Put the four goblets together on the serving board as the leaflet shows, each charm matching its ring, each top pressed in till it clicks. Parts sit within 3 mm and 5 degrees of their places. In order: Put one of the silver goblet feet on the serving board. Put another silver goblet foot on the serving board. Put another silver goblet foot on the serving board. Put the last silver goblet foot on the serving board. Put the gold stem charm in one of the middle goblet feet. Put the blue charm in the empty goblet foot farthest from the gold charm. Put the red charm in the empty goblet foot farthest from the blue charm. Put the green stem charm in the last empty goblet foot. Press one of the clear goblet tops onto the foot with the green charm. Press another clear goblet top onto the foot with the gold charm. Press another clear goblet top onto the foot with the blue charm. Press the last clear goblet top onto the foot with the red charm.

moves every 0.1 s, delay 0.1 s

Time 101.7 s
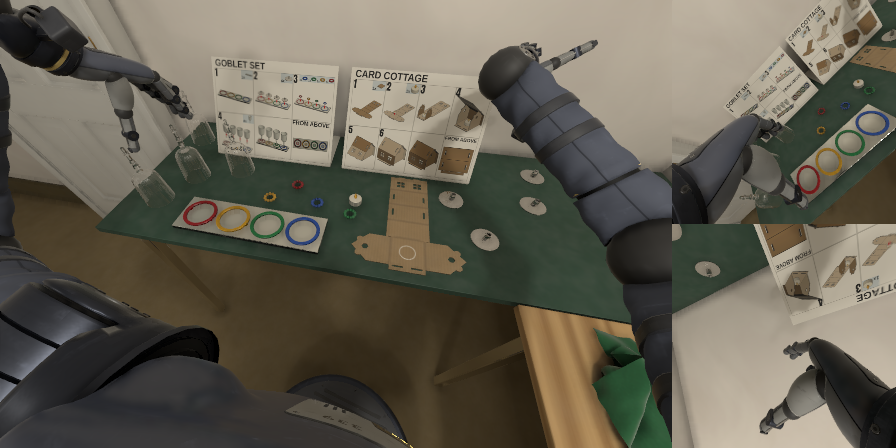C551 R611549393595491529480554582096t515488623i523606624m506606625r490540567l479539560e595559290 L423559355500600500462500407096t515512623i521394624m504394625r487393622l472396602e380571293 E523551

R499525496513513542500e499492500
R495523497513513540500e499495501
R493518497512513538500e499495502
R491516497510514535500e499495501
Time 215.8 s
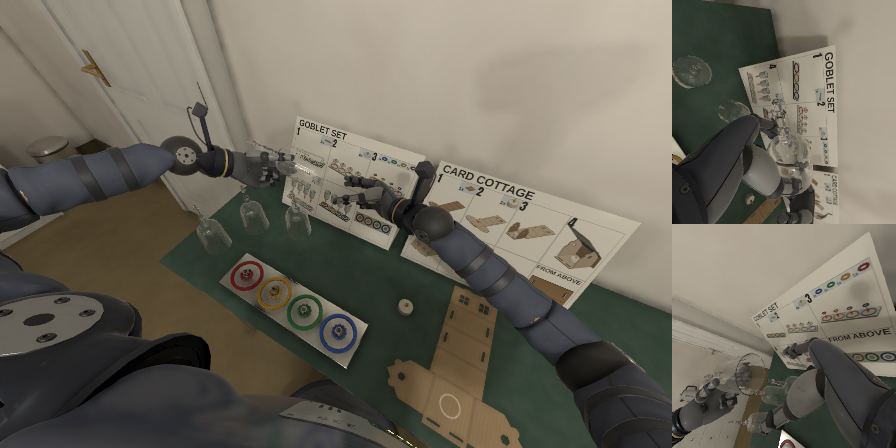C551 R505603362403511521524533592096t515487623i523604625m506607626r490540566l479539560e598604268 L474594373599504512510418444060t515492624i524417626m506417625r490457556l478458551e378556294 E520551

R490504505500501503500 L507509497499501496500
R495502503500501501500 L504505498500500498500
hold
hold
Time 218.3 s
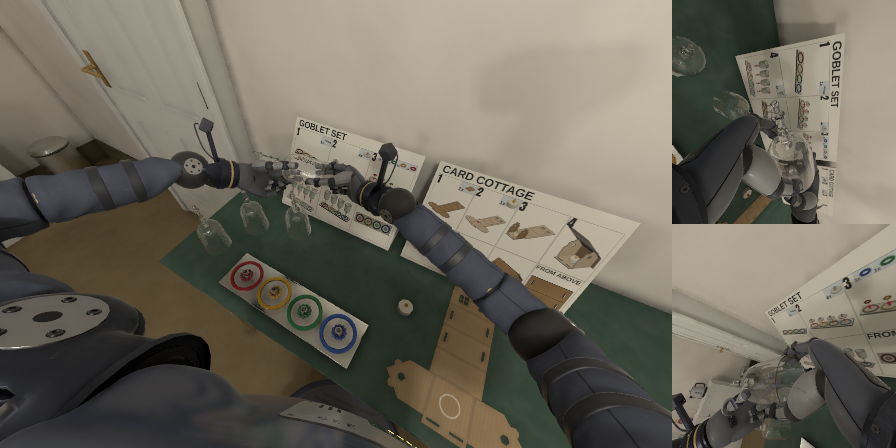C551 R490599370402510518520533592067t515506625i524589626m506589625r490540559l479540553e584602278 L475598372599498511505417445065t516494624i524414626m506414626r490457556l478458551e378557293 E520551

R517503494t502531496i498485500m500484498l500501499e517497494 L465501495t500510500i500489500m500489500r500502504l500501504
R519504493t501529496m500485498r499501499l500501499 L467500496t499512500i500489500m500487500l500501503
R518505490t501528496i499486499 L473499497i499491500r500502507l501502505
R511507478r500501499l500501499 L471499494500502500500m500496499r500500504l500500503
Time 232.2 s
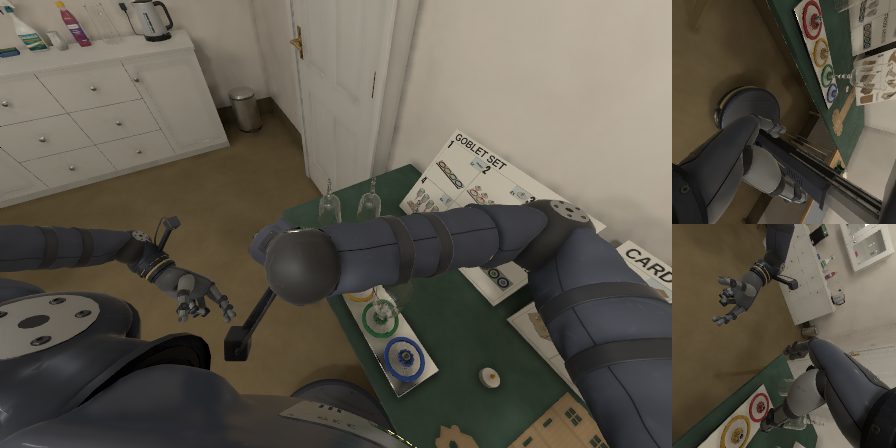C551 R481599308519594527419499559096t515489623i523604625m506604626r490540566l479539559e569564300 L436630296559498419455416469092t515507624i523399626m506400625r490460566l479461559e373550282 E520551

R502499500
hold
L501500500
R500500500
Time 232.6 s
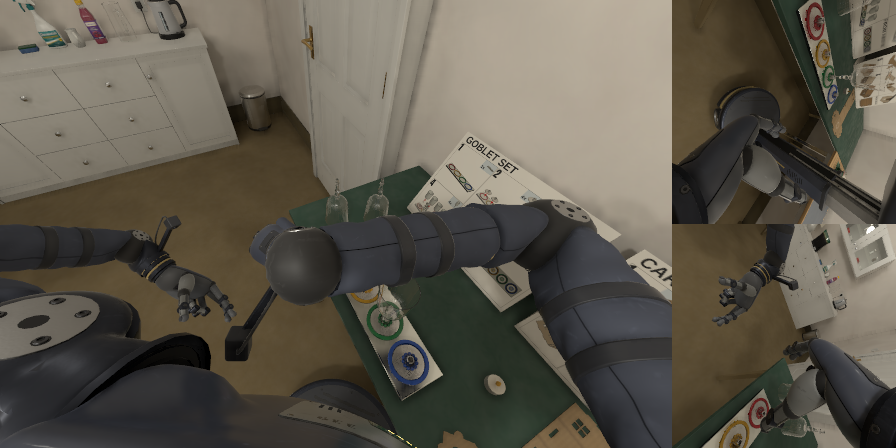C551 R481599308519594527419499559096t515489623i523604625m506604626r490540566l479539559e569564300 L436630296559498419455416469092t515507624i523399626m506400625r490460566l479461559e373550282 E520551

hold
hold
R508495504499502502500t501501501i500498501m500499500e510492499
R517491509499504503500t500504501i500496501m500496500e521491498
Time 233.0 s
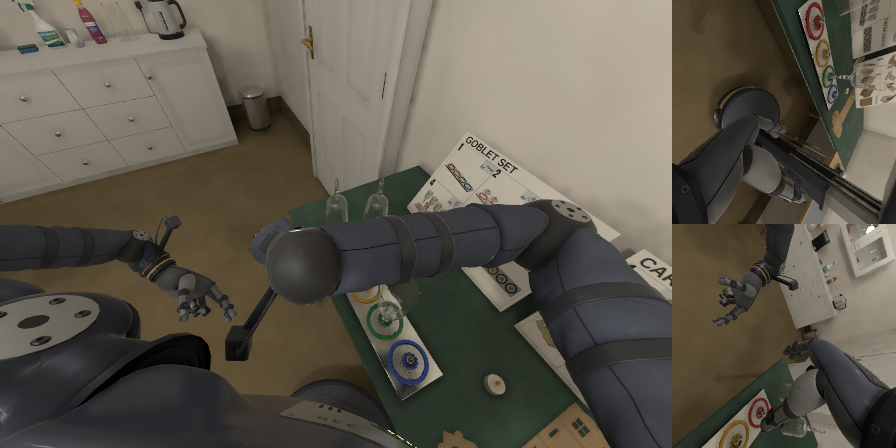C551 R481599308519594527420499559096t515489623i523604625m506604626r490540566l479539559e571563300 L436630296559498419455416469092t515507624i523399626m506400625r490460566l479461559e373550282 E520551

R528492515498506505500i500495501m500499500e532498493
R536496519497508507500t500513503i500491501m500494500r500500498l500500498
R544498524496510509500t500504501i500499500m500498500r499500500l500501500
R549502526496511510500t501510502i500497501m500494500r500500498l500500499
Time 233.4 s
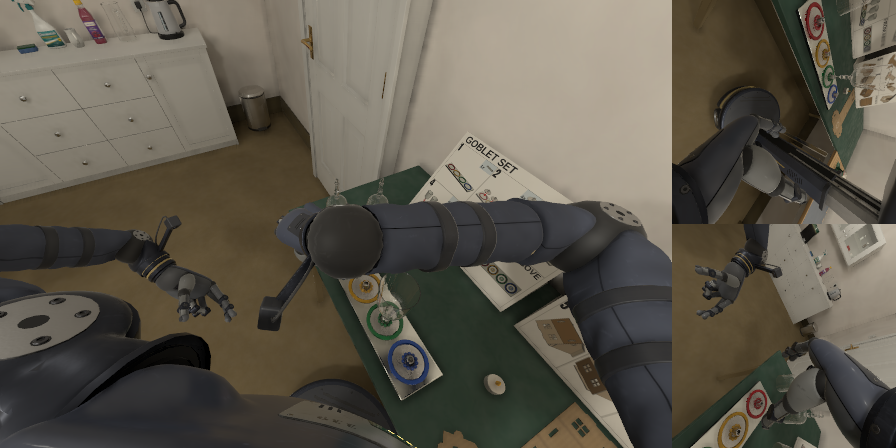C551 R492596314514596523425495566089t515495625i523597626m506601626r490540566l479539559e583563297 L436630296559498419455416469092t515507624i523399626m506400625r490460566l479461559e373550282 E520551

R549504526495512510500t500494498i500504499m500502499r500500501l500500501
R548505526495513510500
R547506526495513511500m500503500
R546506525495513511500
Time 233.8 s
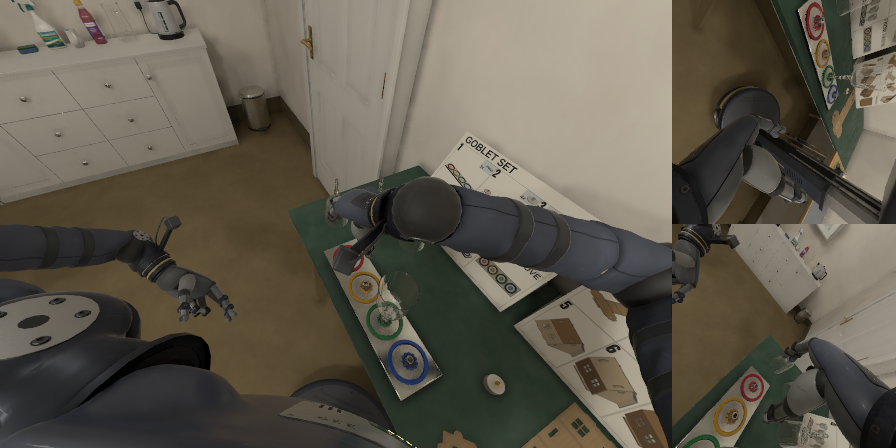C551 R512597326503599514440490579088t515496625i523599626m506600625r490540566l479539559e604570286 L436630296559498419455416469092t515507624i523399626m506400625r490460566l479461559e373550282 E520551

R547507524495513511500e529507470
R547507524496513511500e526505471
R547508524496514511500
R546509523495514512500
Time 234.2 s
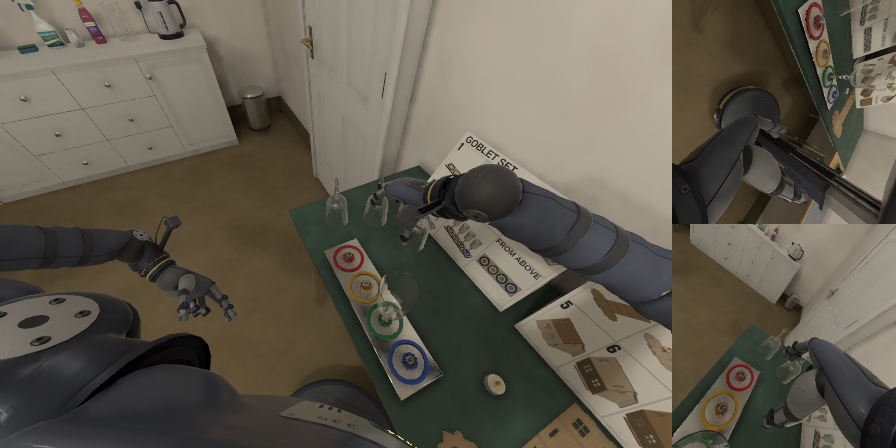C551 R532600337488599507458488590092t515493624i523600625m506600625r490540566l479539559e617573272 L436630296559498419455416469092t515507624i523399626m506400625r490460566l479461559e373550282 E520551

R546509523495513512500
R547509524495513511500
R547509524495513511500
R547509525496513511500
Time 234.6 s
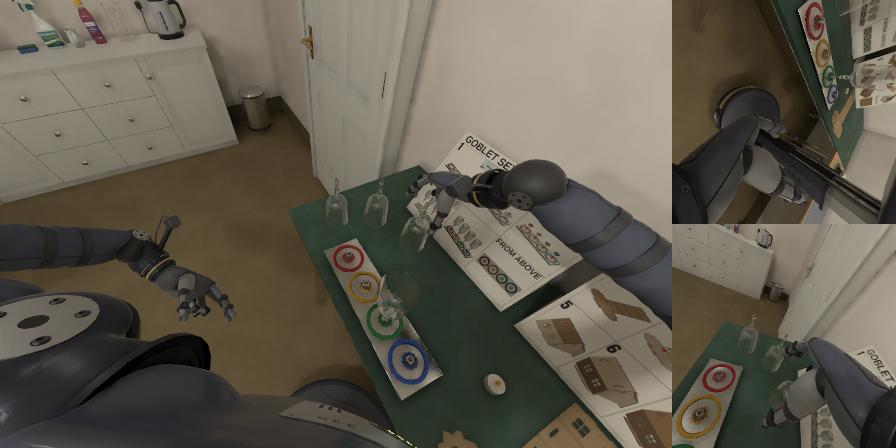C551 R552604347471596504480490597092t515493624i523600625m506600625r490540566l479539559e624576263 L436630296559498419455416469092t515507624i523399626m506400625r490460566l479461559e373550281 E520551

R546510525496513510500
R545512525496512509500
R541513523496510508500e498501501
R534513520497508506500e497500504
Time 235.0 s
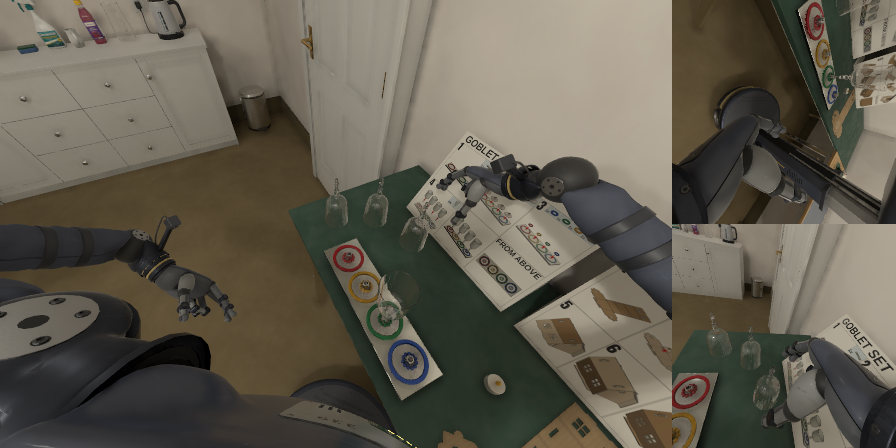C551 R572608359457590504500496600092t515493624i523600625m506600625r490540566l479539559e625578260 L436630296559498419455416469092t515507624i523399626m506400625r490460566l479461559e373550282 E520551

R524512515499506504500
R514510510499504503500
R506508505
R501505502500501501500
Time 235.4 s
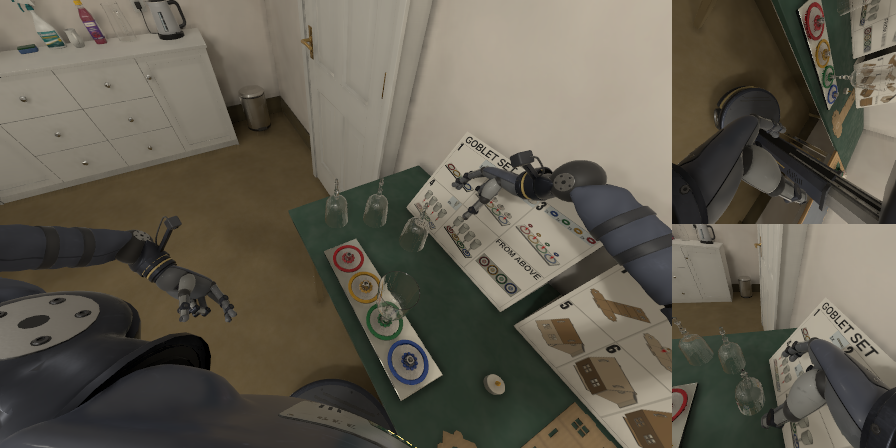C551 R583614366451587505509500600092t515493624i523600625m506600625r490540566l479539559e623579261 L436630296559498419455416469092t515507624i523399626m506400625r490460566l479461559e373550282 E520551

R500502500500501500500
R500500500
hold
hold
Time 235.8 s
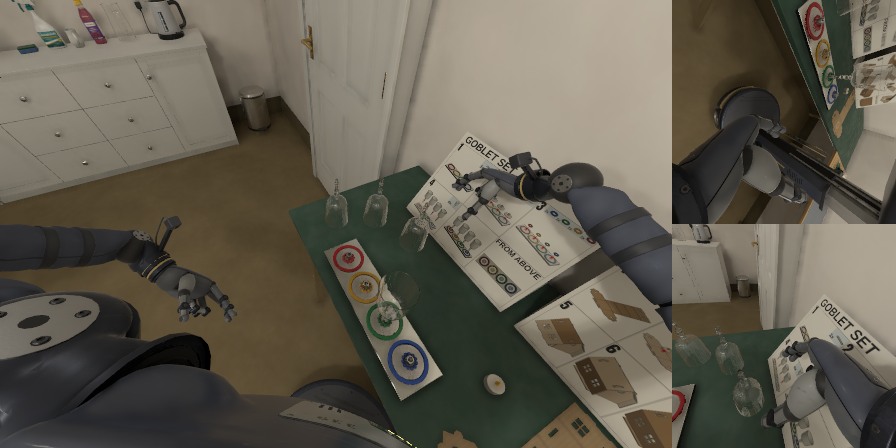C551 R583615366450587505510500599092t515493624i523600625m506600625r490540566l479539559e623580261 L436630296559498419455416469092t515507624i523399626m506400625r490460566l479461559e373550282 E520551

R494512501
R487526502
R480537501
R476541501
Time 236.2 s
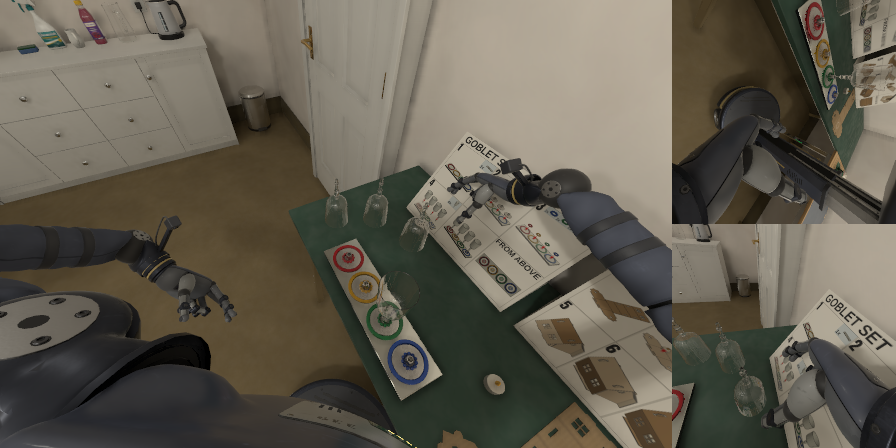C551 R580621367450587505510500599092t515493624i523600625m506600625r490540566l479539559e621582262 L436630296559498419455416469092t515507624i523399626m506400625r490460566l479461559e373550282 E520551

R474543502
R476539503
R482529502
R489518501e493506503
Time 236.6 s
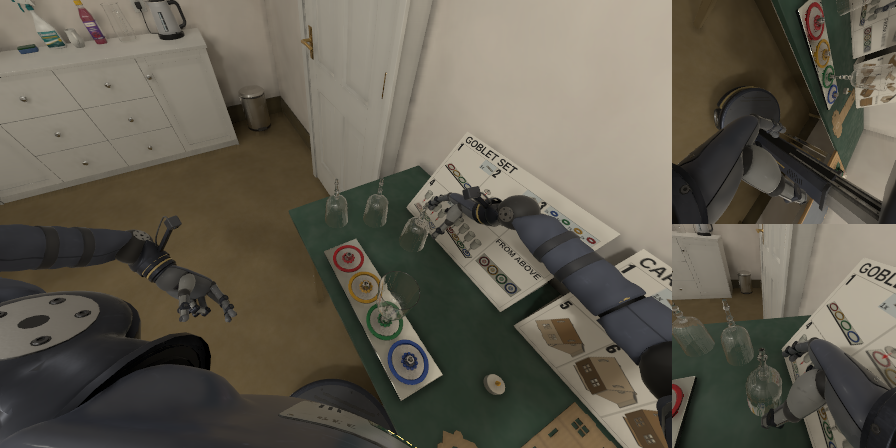C551 R570638367450587505510500600092t515493624i523600625m506600625r490540566l479539559e614591264 L436630296559498419455416469092t515507624i523399626m506400625r490460566l479461559e373550282 E520551

R495509500e498501502
hold
hold
hold
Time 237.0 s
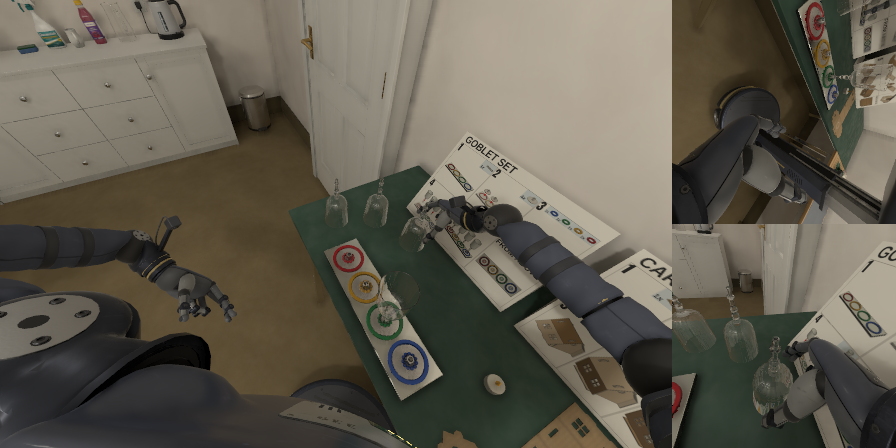C551 R567643368450587505510500599092t515493624i523600625m506600625r490540566l479539559e613592265 L436630296559498419455416469092t515507624i523399626m506400625r490460566l479461559e373550282 E520551

R496509501t500502500i500499500
R492517502t500508502i500496501m500497500
R491517501t500504500i500496500
R494511501t500511500i500489500m500489500
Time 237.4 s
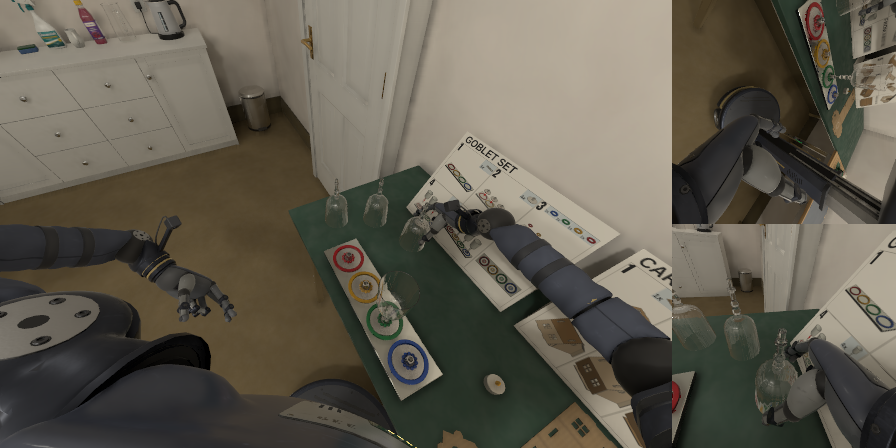C551 R564648368450587505510500599086t515498625i523597626m506599625r490540566l479539559e611594266 L436630296559498419455416469092t515507624i523399626m506400625r490460566l479461559e373550282 E520551

Ri500490500m500488500
R500501500t500510500i501489500m500488500
Rt500504500i500499500m500496500
R500500500t501516499i500494500m500493499r500500498l500500499
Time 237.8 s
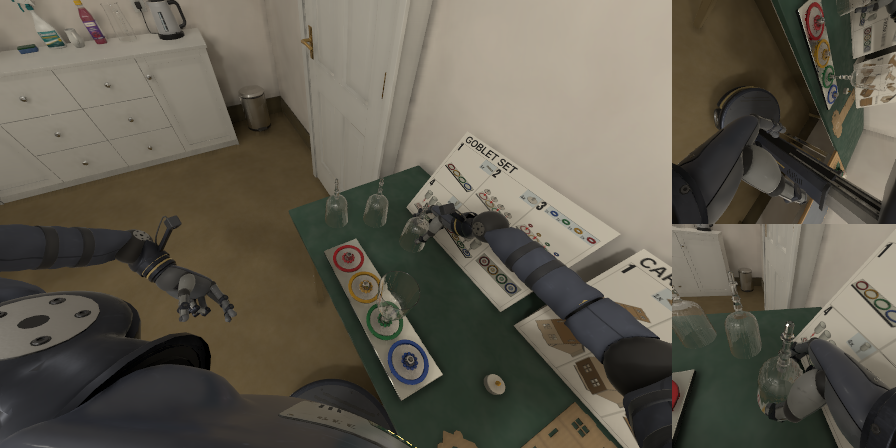C551 R563650368450587505510500599065t515506625i524585626m506587625r490540566l479539559e609595266 L436630296559498419455416469092t515507624i523399626m506400625r490460566l479461559e373550282 E520551

Rt502531496i499487499m500487498r500500497l501500497
Rt502539492i499482498m500482496r500500497
R500499500t502537492r500500497l501501497 L502499501t500504499i500496499m500495500
R500494500t502539491i498478497m500478495r500500497 L508497505501500500500t500506498i500495498m500494500
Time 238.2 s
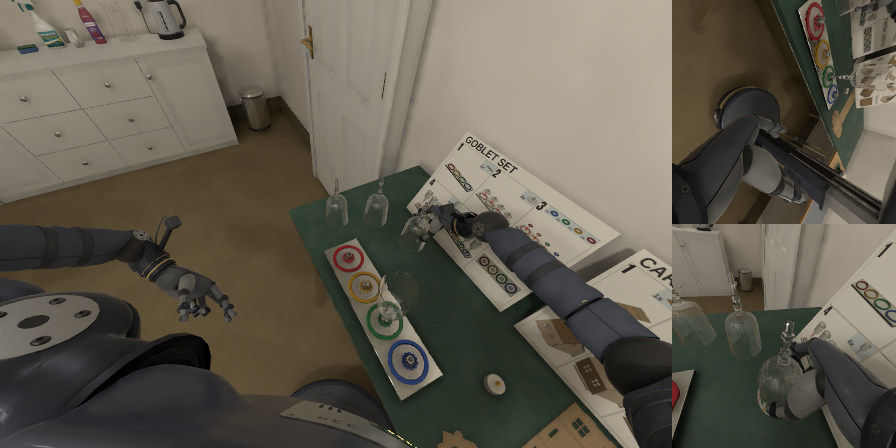C551 R563650368450587505510500599061t515510625i524585626m506587625r490540563l479539557e609596266 L436630296559498419455416469092t515507624i523399626m506400625r490460566l479461559e373550282 E520551

R501487500501500501500t503539491r500500497l500500498 L516494510502500499500t500505499
R502482499504500504500r500500497l500500498 L525489516503500498500
R502479496507500507500t503538491i498480497l500500498 L532486520504500498500
R502476494510500510500t503536492i498481498m500481496r500501497l500501498 L538484524506500498500
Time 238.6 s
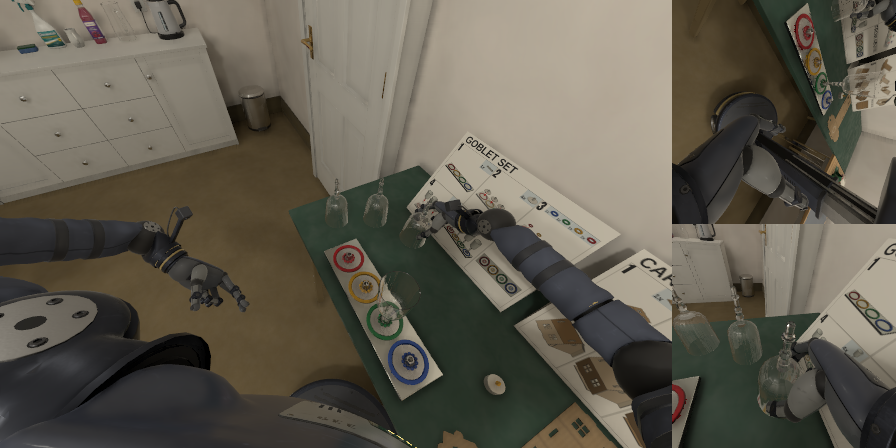C551 R564644368447584508510497599061t515509625i524585625m506586625r490540559l479540554e611595265 L444627301559500419454418466096t515512623i523398626m507394625r490460566l479461559e374551283 E520551

R502473493512499513500t503534493i498482498l500501498 L541483526506501497500
R503474492513499514500t503532494i498483498m500483497 L542483528506501497500
R503475493514500514500t502531494i499484498r500501499l500501499 L542483528507500497500
R502477494514500514500t502530495i499485499m500484498 L541482527507500497500
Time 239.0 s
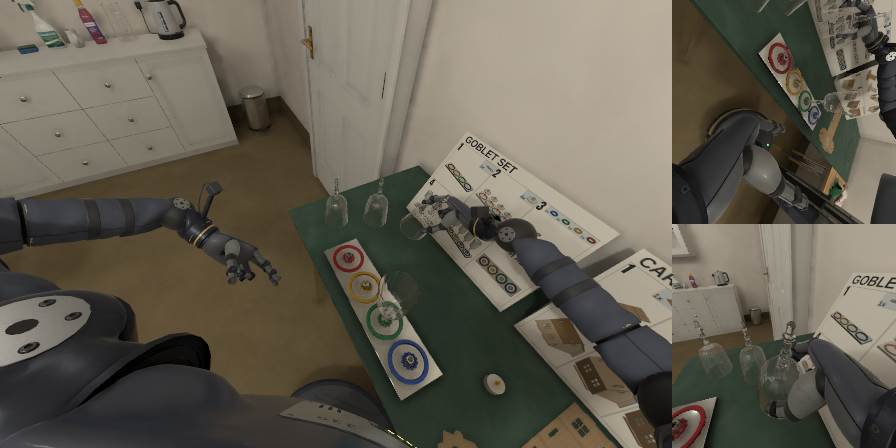C551 R564632366432570522512481597061t515509625i524585625m506586625r490541557l478541552e615597256 L462620313558505419450424459096t515512623i523399626m507394625r490460566l479461559e376555290 E520551

R502478494513499514500r499502499 L540482526507500497500
R502478493513499514500t502530495m500485497 L539482527507499496500
R501479493514499514500 L539482527508500496500
R501480493514499513500 L541483527508500497500e520505527
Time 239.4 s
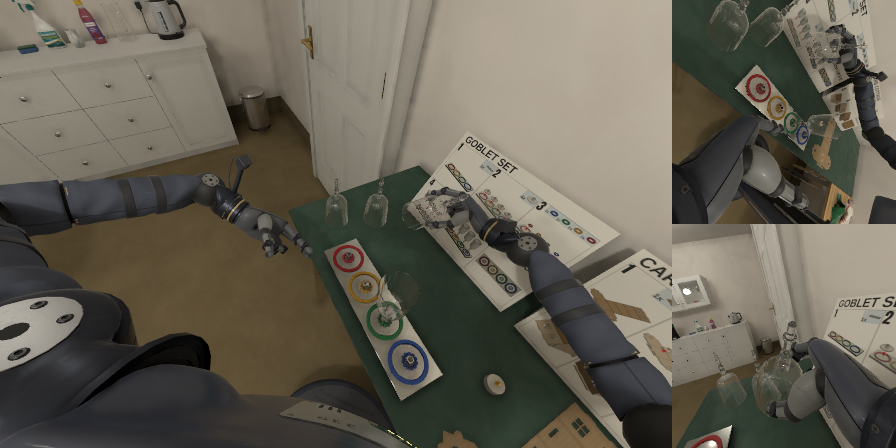C551 R565621363420549534517464592061t515509625i524585626m506586625r490543556l478542551e612606248 L479612326558511420446431451096t515512623i523399626m507394625r490460566l479461559e382560300 E520551

R502480494514500514500t502532494i498484498m500483496 L542483527507500497500e524504529
R502480494514500514500 L542483528507500496500e525504528
R501480493513499514500 L541483527508500496500
R501478493513499514500 L540482526508500497500
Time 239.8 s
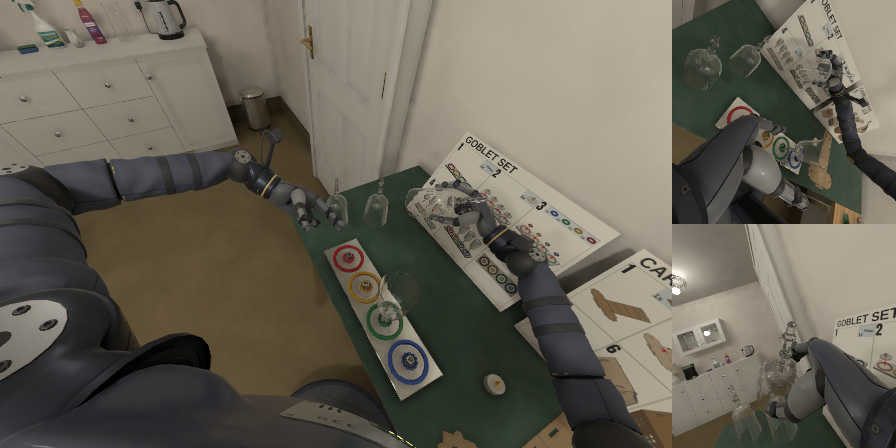C551 R565611361412524541525450583061t515509624i524584625m506586625r490543556l478542551e600617243 L498604338558518421442440444096t515512623i523399626m507394625r490460566l479461559e392562313 E520551

R501477494514500514500 L539482526508499497500
R501479494514500514500t503532494m500484497 L539483525507500497500
R500479494514499513500 L538483525507500496500
R500477494514499513500e477504508 L539482525507500496500
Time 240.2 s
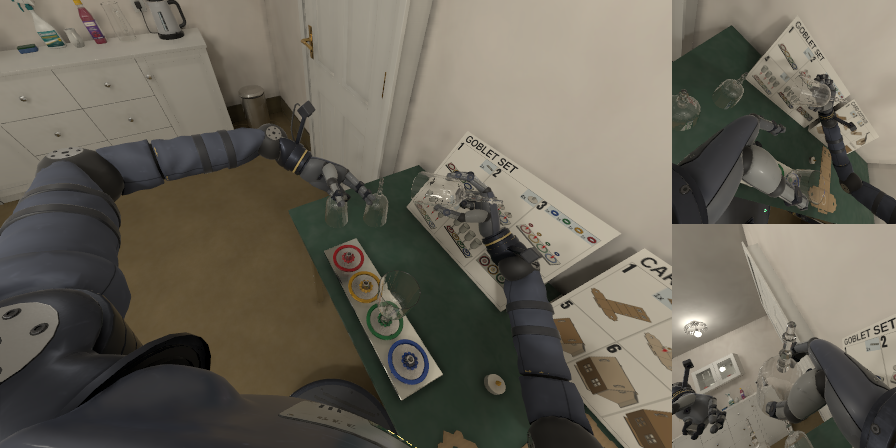C551 R566600358410496543537441572061t515508624i524584625m506585625r490543556l478542551e588623244 L515597350559524422439450439096t515512623i523399626m507394625r490460566l479461559e405563324 E520551

R500477493513499514500 L540481525507500497500
R501478494512499512500 L541482526507500497500
R501480495510499510500 L541484527506499497500e542495517
R501483496508500508500t502531495i498485499m500485498 L538486525505499498500
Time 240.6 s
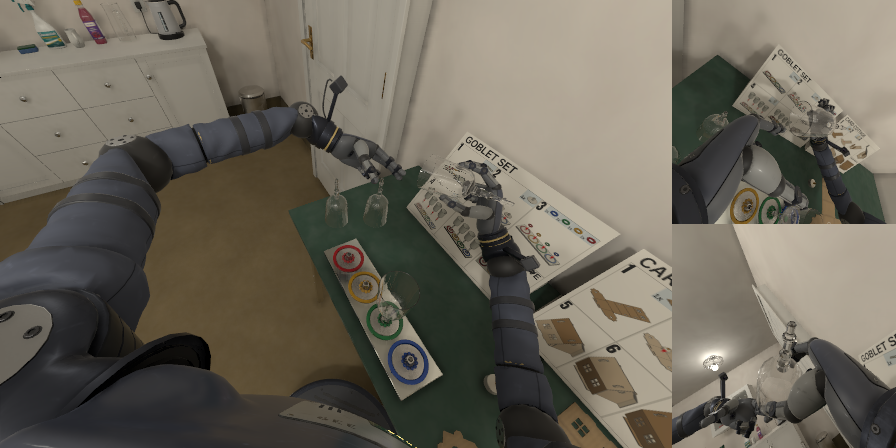C551 R567590355412472539547436561061t516509624i524584625m506585625r490543556l478542551e578625248 L532590362559529425436459434096t515512623i523399626m507394625r490460566l479461559e421563333 E520551

R501488497506500506500 L532488520505500499500
R500492498504499504500 L524491514504500499500
R499495499 L516493510
Rt502532494i499484498m500484496 L509496506501499499500
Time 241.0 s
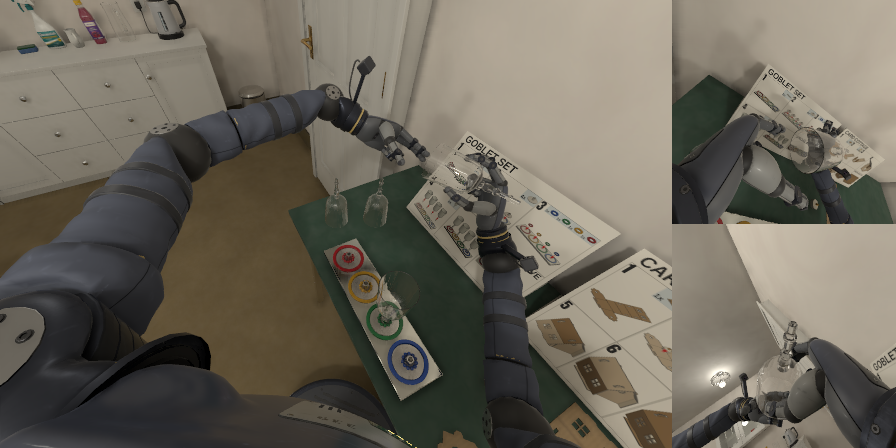C551 R567585354415462536552436556061t516509624i524584626m506586626r490543556l478542551e573626250 L545585370560532427436465432096t515512623i523399626m507394625r490460566l479461559e437561338 E520551

L504498503
L502499501
hold
L500500500
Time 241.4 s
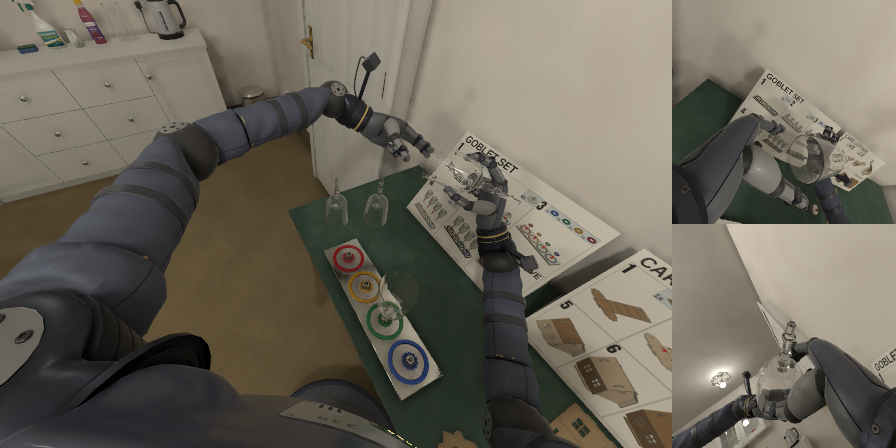C551 R567584354415462536552436556061t516509624i524584625m506585625r490543556l478542551e573626250 L547584372561532427436465432096t515512623i523399626m507394625r490460566l479461559e441561338 E520551

hold
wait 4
Rt502531495i498485499m500485498 L506498492500499500500
L513496485501497500500
L515496482501497500500
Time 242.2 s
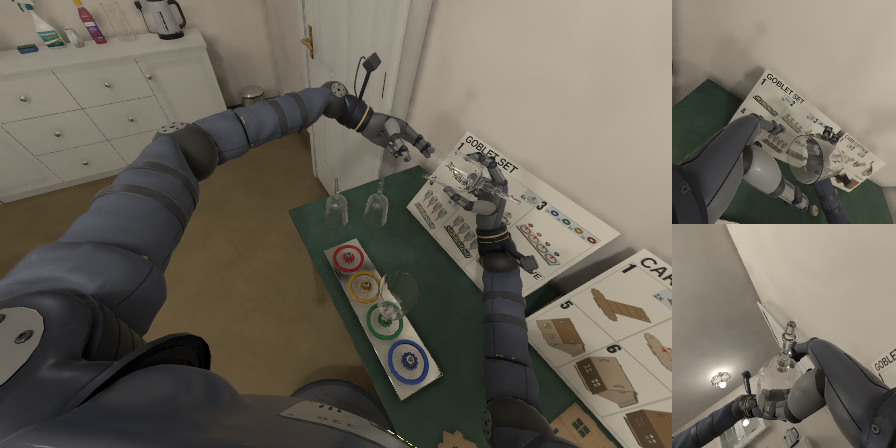C551 R567584354415462536552436556061t516509624i524584625m506586625r490543556l478542551e573626250 L549583369562532428437465431096t515512623i523399626m507394625r490460566l479461559e440560338 E520551

L514498484500497500500t500494501i501501499m500505500e499492501
Rt502532494i498484498 L511499488e501493501
Rt502533494m500484496 L508499492t500492501i500504499m500509500
L506500495t500487500i500499499m500512500
